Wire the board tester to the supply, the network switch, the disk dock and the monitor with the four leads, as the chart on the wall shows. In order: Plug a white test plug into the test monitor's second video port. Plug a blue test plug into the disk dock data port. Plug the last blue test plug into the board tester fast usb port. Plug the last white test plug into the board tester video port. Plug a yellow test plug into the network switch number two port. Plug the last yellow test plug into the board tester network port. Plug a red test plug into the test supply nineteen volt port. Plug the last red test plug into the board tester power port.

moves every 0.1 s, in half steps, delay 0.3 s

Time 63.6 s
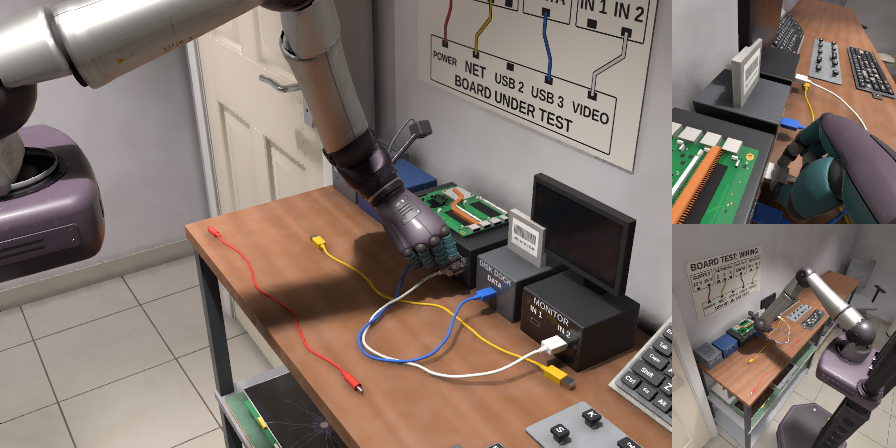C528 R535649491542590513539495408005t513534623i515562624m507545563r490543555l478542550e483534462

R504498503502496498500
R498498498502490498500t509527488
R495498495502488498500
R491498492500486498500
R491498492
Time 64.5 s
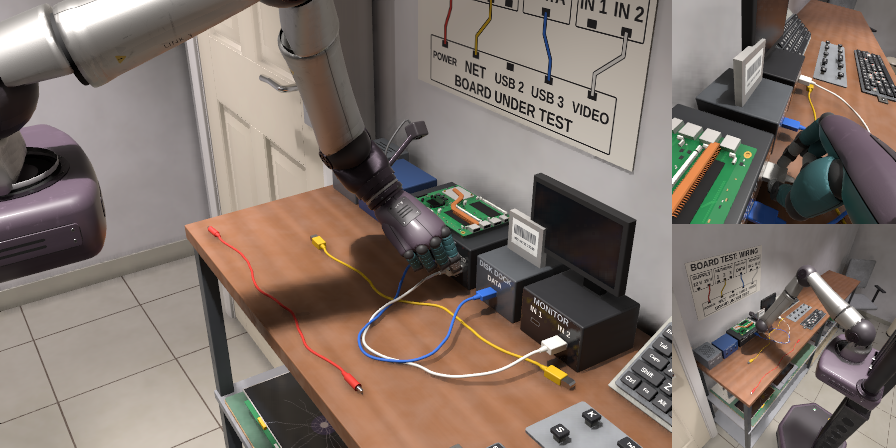C528 R534650491541590516545495411005t517533623i515562624m507545563r490543555l478542550e483532461

R498496498t503522491i504478490
R498494498t501508498i501492498
R495482497500498500500t500499500i500501500
R488468498500494500500t500497500i500503500
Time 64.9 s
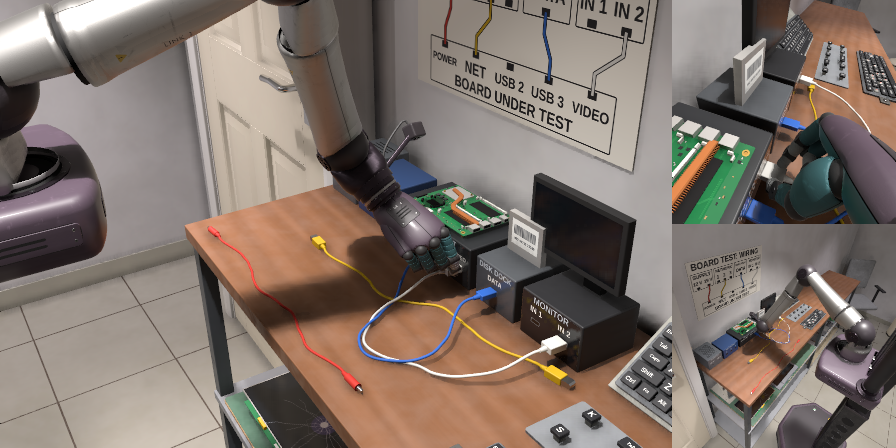C528 R534650491541590516546495411005t518533623i516561624m507545563r490543555l478542550e483532461

R480452500500484502500t500497500i500503500
R473442505502474502500
R467442510502464502500t499496500i500502500m500498503r500497503l501498502e480436467
R464446515502456502500t498497501i500502501m500499504r500498506l501498505
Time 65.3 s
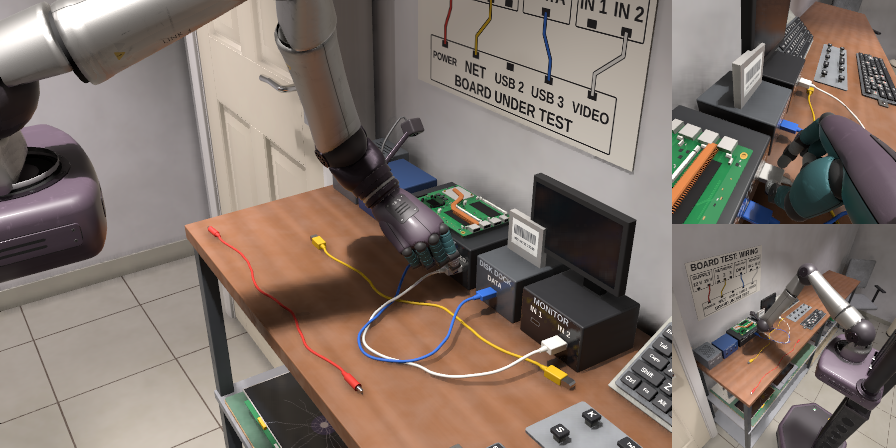C528 R533647490541590517547495412009t518531623i515564625m507545563r490543555l478542550e483530460

R460452516500450502500m500499508r500499505
R458460516499446504500t498499501m500500508r500500507l500499506
R453466519499446504500i500501500
R453472521499446504500m500500503r500499504l500499504
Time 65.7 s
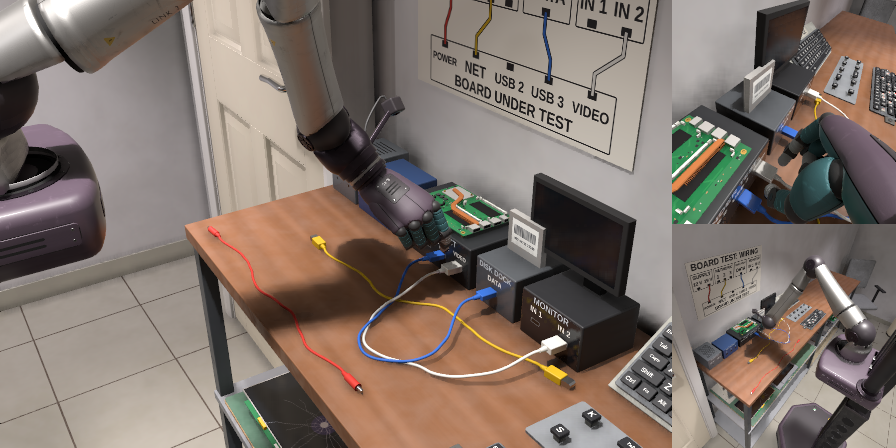C528 R529639492536590524562496422014t517526624i515567625m507544566r490541559l479540553e480521456

R450478526500446502500m500500502r500500502
R447486530500446502500
R442492533500446502500
R437498536499446504500e496492479
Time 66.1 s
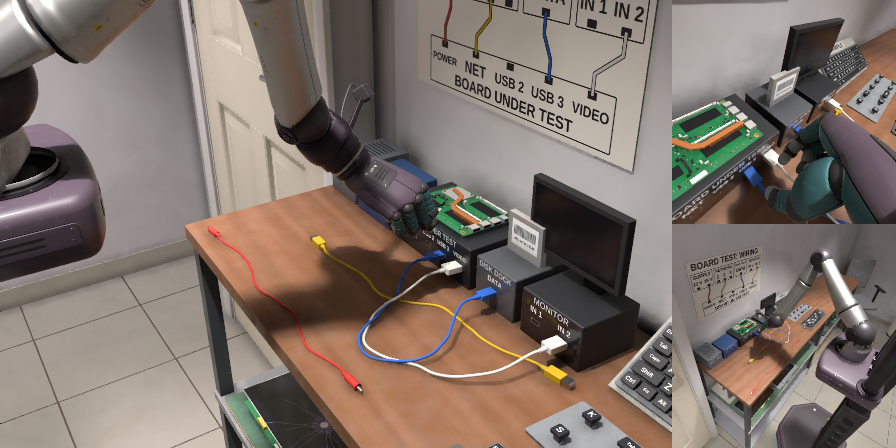C528 R522633496526591532582497443015t515526625i515568626m507544573r490540565l478539559e476513452

R431504539497446504500e500500480
R426510540497446504500e506506483
R424516542498446502500
R424522544500446502500
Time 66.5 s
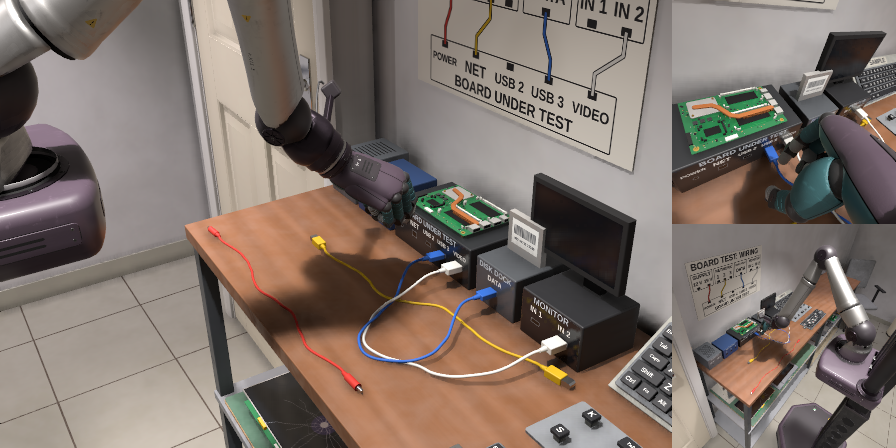C528 R513632501515591538595498468015t515526625i515568626m507543574r490540566l478539560e474509449

R423530547500448502500
R421534547500448502500
R421540547498448502500
R421542545498448502500
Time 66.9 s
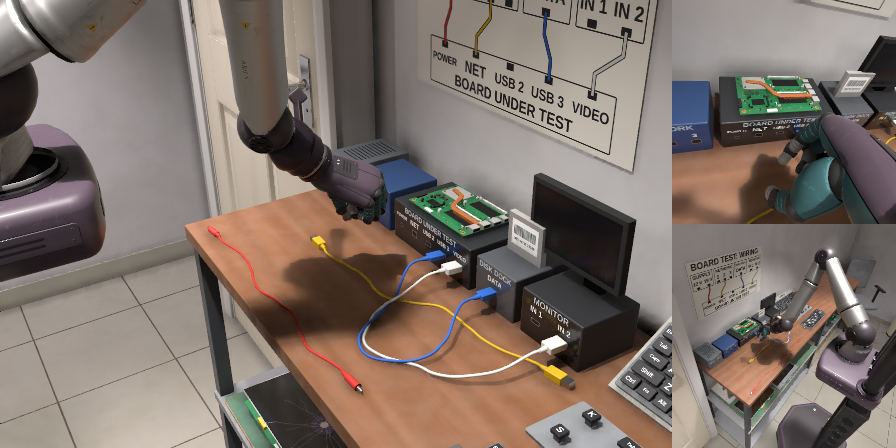C528 R501635508503592539600499495015t515526625i515568626m507543574r490540566l478539560e475511447

R430546543498452502500
R441544539500458502500
R455538530500468500500
R467530522500476500500
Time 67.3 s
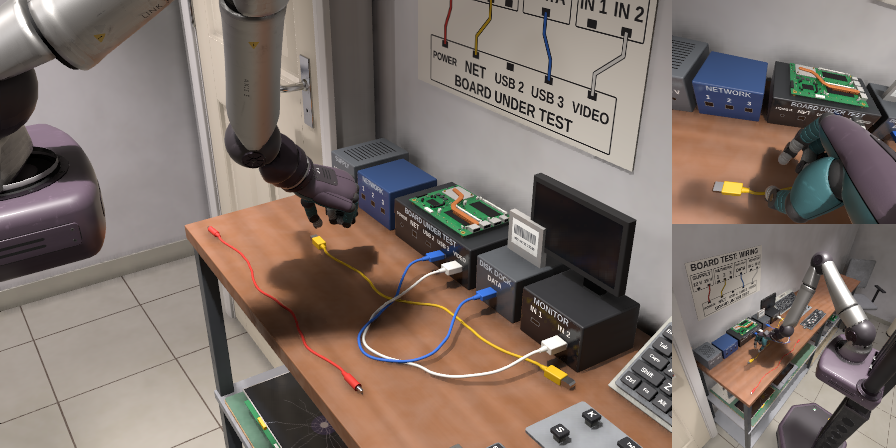C528 R489641516492593537597500523015t515526625i515568626m507543574r490540566l478539560e479516448

R479518514
hold
hold
hold
